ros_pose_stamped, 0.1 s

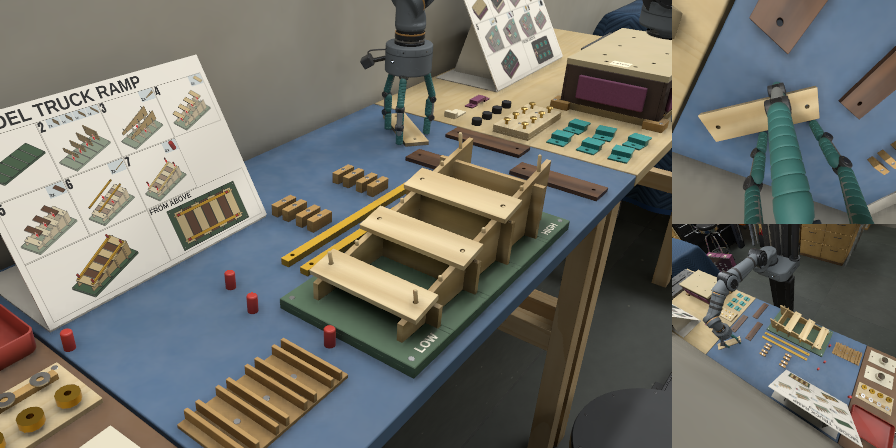R 712 51 -4, 0 0 -100, -99 14 0, 88. Base. Camera -75 1241 572, 55 -67 -50, -77 -64 0
pose: {position: {x: 0.7121, y: 0.0509, z: -0.0043}, orientation: {x: 0.656, y: -0.755, z: 0.000, w: 0.000}}
gripper: {position: 0.0877}
base: {forward: 0.0000, left: 0.0000, turn_left: 0.000}

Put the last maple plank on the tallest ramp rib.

pose: {position: {x: 0.7121, y: 0.0510, z: -0.0042}, orientation: {x: 0.656, y: -0.755, z: 0.001, w: 0.000}}
gripper: {position: 0.0476}
base: {forward: 0.0000, left: 0.0002, turn_left: 0.000}
